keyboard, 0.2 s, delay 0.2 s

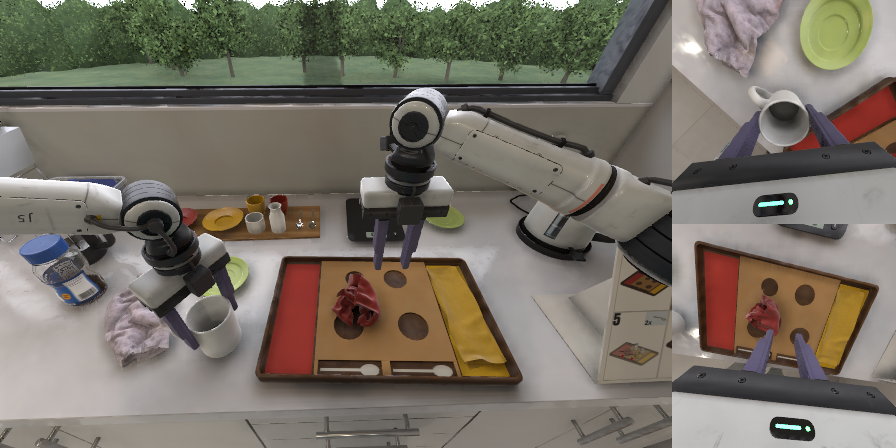R 104 363 339, 0 100 0, 100 0 5, 40. L -233 454 270, 0 100 0, 50 0 86, 80. Base. Head -3 39. Camera 530, 0 63 78, 100 0 0

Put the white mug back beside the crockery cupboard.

L> f3 x10
